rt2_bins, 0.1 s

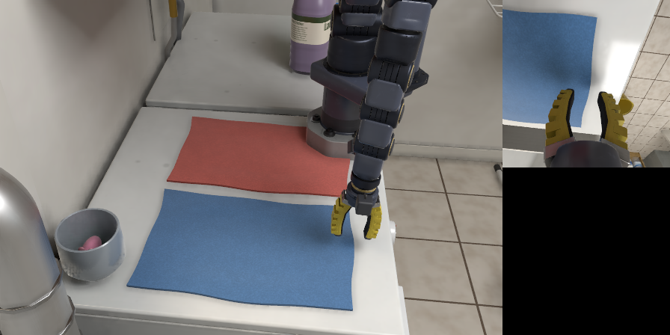R 232 244 51, 4 -3 -100, -71 70 -5, 37. Camera 766 636 671, -49 -62 -61, -78 62 0

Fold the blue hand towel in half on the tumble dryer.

0 128 128 126 128 128 128 154
